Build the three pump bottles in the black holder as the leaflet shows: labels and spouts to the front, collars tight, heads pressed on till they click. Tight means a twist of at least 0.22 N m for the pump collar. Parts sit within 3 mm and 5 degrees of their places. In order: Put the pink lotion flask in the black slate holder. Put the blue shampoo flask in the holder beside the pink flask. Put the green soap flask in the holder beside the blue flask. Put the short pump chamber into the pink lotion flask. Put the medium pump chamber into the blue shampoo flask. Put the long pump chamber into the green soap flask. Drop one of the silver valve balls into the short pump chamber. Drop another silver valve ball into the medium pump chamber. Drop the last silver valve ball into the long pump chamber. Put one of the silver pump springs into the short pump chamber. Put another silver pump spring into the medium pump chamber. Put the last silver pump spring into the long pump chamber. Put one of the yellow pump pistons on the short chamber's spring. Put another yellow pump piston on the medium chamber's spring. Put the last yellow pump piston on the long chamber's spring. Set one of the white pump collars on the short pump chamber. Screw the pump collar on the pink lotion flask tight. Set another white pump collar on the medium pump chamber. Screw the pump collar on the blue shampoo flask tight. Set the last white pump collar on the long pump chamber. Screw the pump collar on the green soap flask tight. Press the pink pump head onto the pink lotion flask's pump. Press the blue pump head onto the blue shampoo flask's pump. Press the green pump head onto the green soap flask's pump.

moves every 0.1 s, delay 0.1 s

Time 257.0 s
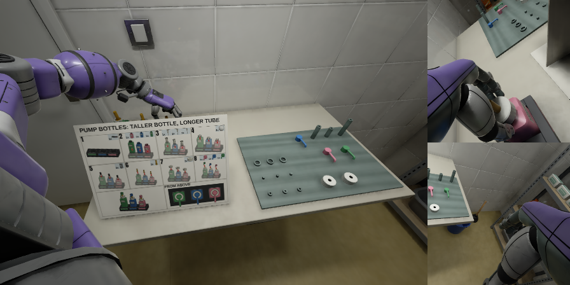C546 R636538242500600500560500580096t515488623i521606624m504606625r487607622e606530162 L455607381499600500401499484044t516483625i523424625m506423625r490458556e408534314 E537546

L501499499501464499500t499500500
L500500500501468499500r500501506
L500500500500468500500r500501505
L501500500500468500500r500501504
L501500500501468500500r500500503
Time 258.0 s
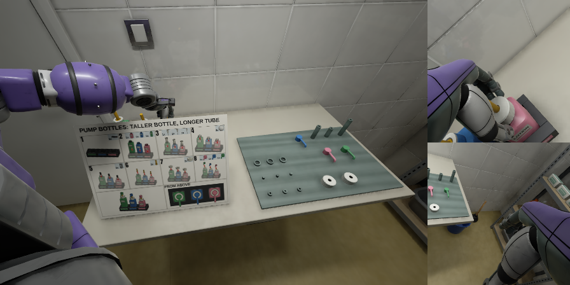C546 R636538242500600500561500580096t515488623i521606624m504606625r487607622e606530162 L455607381500600499505499400046t515484625i523423625m506423625r490460566e403534309 E537546

L500500500500449501500
L499498501500450501500t500497500i500503500m500503500
L499501499499460501500t500494500i500505500m500505500
L500500499499473501500i500505500m500505500
L500500500499495501500t500495500i500505500m500505500
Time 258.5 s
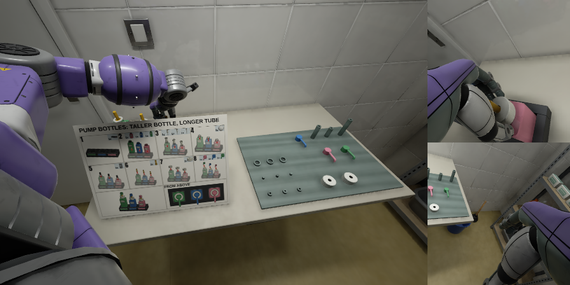C546 R636538242500600500561500580096t515488623i521606624m504606625r487607622e606530162 L455607381501600501581500441041t515481625i523425625m506425625r490460566e419534322 E537546

L500501500499517500500t501495499i500502500m500502500e490496494
L500501499500535500500t501489498i500504499m500504499r500500497
L500501499500546500500t501484496i499507498m500506498
L500501499500551500500i499508498r500500497
L500500500500551500500t500484496i499510498m500509497r500500497
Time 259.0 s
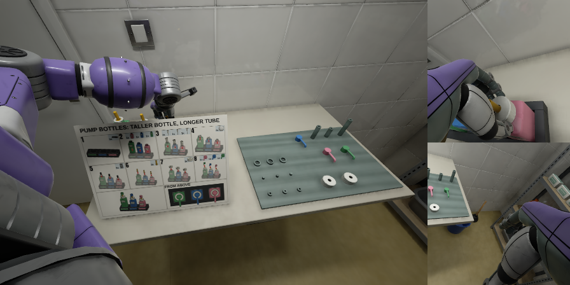C546 R636538242500600500560500580096t515488623i521606624m504606625r487607622e606530162 L455608381500600500555500416036t516478624i524427625m506427625r490460564e412533317 E537546

L500500500500549499500
L500500499499546499500m500508498r500500497
L500500499500541499500r500500497
L500501500500535499500
L499501500500532499500r500499498
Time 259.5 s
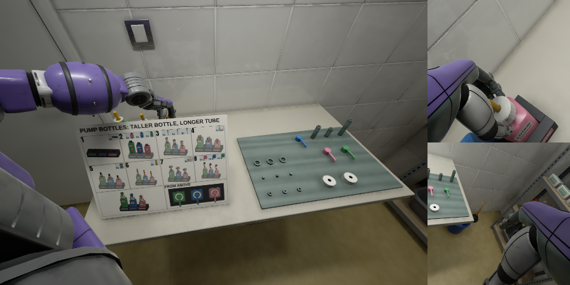C546 R636538242500600500561500580096t515488623i521606624m504606625r487607622e606530161 L455608381499600499470499405035t515478624i524427625m506427625r490460559e400534306 E537546

L499501501500531500500
L499501501500532500500
L501501500500532500500r500499499
L500501500500534500500
L501501500500538500500
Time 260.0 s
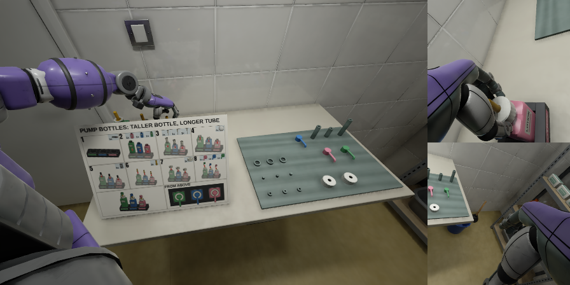C546 R636538242500600500561500580096t515488623i521606624m504606625r487607622e606530162 L455608381499600500421499438035t515478624i524427625m506428625r490458557e402534308 E537546

L501500500500542499500r500499499e526500526
L501500500500545500500
L501500500500548500500t501487497i499507499m500506498
L502500499499543500500t500495499i500503499m500502499
L502500499499532500500t499500500i500499500m500499500r500501501
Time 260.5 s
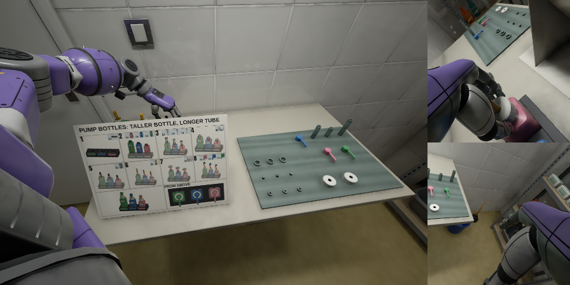C546 R636538242500600500561500580096t515488623i521606624m504606625r487607622e606530162 L455607381500600501401500512036t515479624i524428625m506428625r490457556e417535321 E537546

L501500499500518501500t499501500
L500500499500507501500t500501500i500498500m500498500
Lt500502500i500497500m500497500
Lt500503500i500497500m500496500
hold
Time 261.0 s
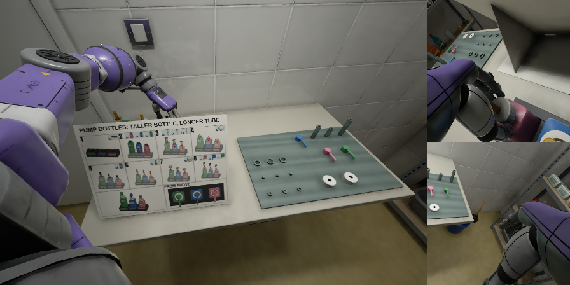C546 R636538242500600500560500580096t515488623i521606624m504606625r487607622e606530162 L455607381500600501409500542041t515482624i524425625m506425625r490458557e428538326 E537546

Lm500499500
hold
L500500500500497500500
L500501500500487500500
L499501500500474500500
